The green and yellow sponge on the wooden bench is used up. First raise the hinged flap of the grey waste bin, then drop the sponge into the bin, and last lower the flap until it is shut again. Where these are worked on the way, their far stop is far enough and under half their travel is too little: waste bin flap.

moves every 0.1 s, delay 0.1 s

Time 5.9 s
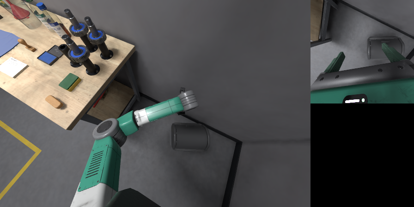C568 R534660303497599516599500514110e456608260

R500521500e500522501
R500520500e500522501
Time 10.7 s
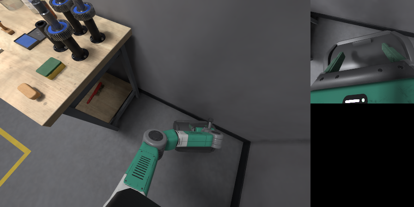C568 R581700284501590544600500496110e499618251

R499525522
R500528513
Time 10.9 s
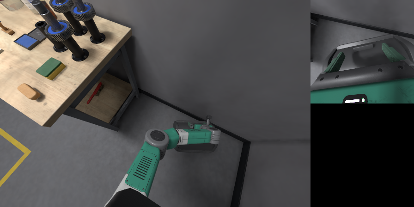C568 R581704289501590544600500496110e501617251

R500526506
R500520502
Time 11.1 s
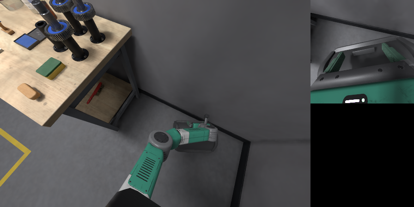C568 R581710291501590544600500496110e504617249

R500515501
R500508500
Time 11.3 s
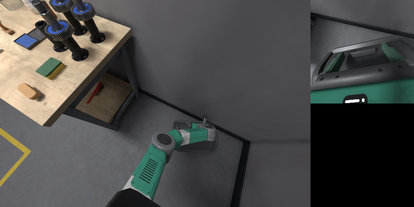C568 R581714292501590544600500496110e507618247

R500503500
hold
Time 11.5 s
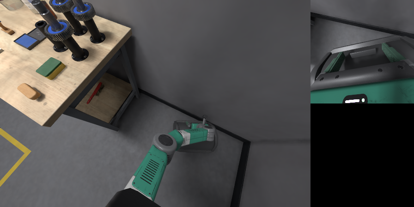C568 R581715291501590544600500496110e508618247

hold
R500500500500500500462
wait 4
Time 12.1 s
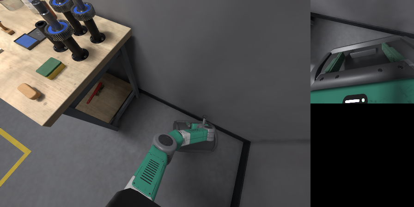C568 R581715292501590544600500496110e508618246

hold
hold
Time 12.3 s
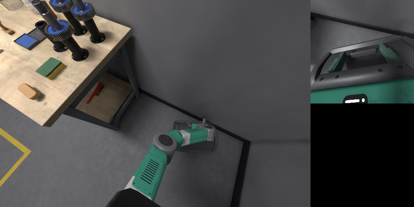C568 R581715292501590544600500496087e508618246

hold
R500497500501500500500
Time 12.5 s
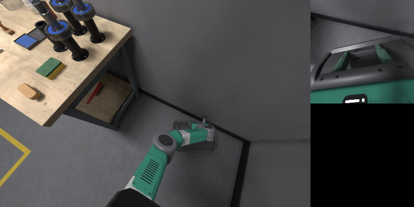C568 R581715292502590544600500496075e508618246

R500492502503500500500
R500485503507500499497
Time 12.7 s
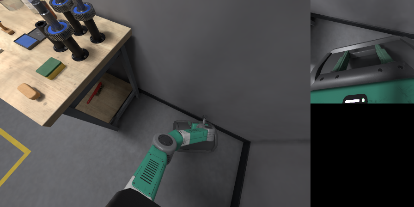C568 R581714292501589545600500497075e508618247

R500478503510500499500
R500475501511501500500
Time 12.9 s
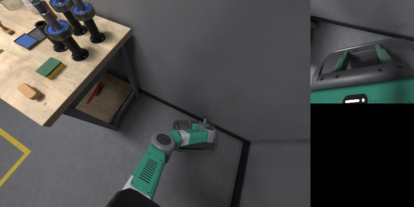C568 R581711293502587550600500497075e506618247

R501473499511501500500e489499508
R501473496511500500500e491498507
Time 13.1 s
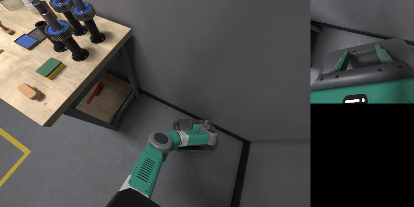C568 R581705293502582557600500496075e503618248

R500474493512500500500
R500475491512500500500
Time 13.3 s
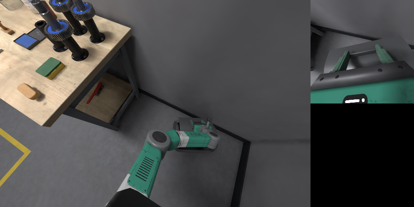C568 R581700292502577563600500497075e501618250

R500476488511501500500
R500479487510500500500
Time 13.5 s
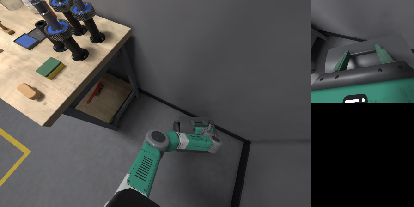C568 R581695290503572570600500497075e500618250

R500484488508501500500
R500490492505501500500
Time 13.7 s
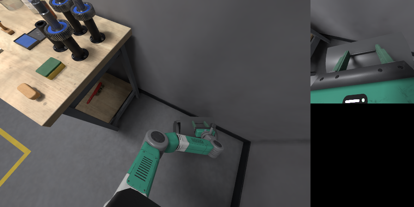C568 R581691288503566575600500497075e499618250

R500496496
hold
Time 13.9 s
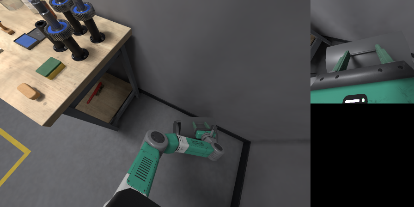C568 R580689286503564577600499496075e499619250

hold
R500500499500500500535
hold
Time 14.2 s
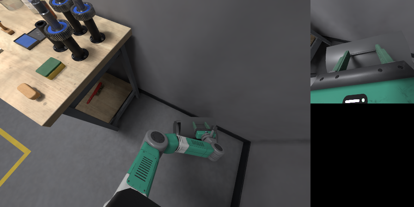C568 R580689286503564577600499496075e499619250

hold
hold
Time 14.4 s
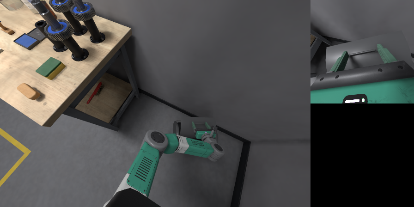C568 R580689286503564577600499496096e499619250

hold
hold
R498495498
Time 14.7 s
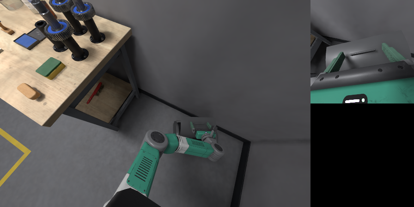C568 R580689286503564577600499496110e499619250

R495487493
R487477491
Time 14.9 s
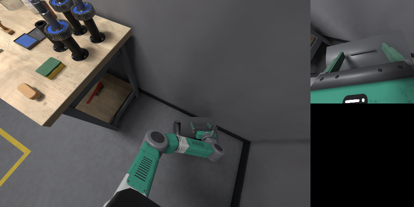C568 R580688286503564577600499496110e498619250

R477469492499499500500
R466466497498498500500
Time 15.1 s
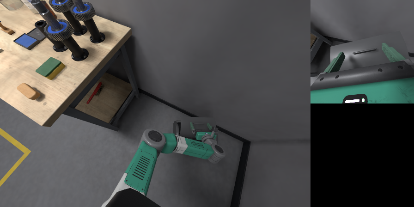C568 R578684284504564577600499496110e495619252

R457465502497497499500
R453466505496497499500
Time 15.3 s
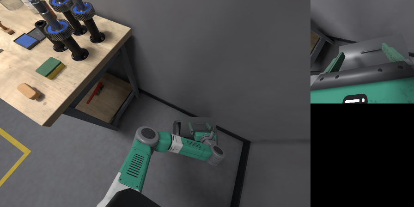C568 R572677283503565576600499497110e487618254

R450467507494495499500
R449470509493494498500
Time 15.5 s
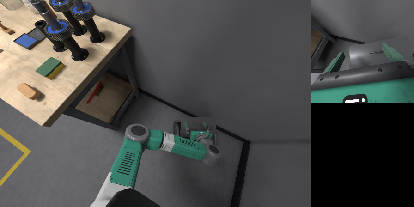C568 R563670284503567574600497498110e477616257

R449471510493494498500
R448471510494493498500
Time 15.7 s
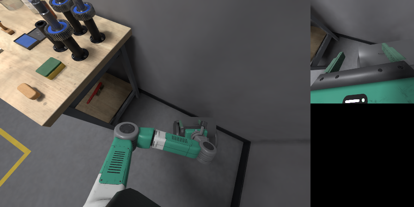C568 R553663285501571571600496502110e467614258

R448471510494493499500
R449471510494493499500
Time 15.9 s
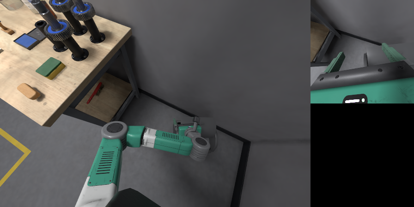C568 R542657287500574568600494507110e457611258

R449471511495492499500
R448471511495491500500
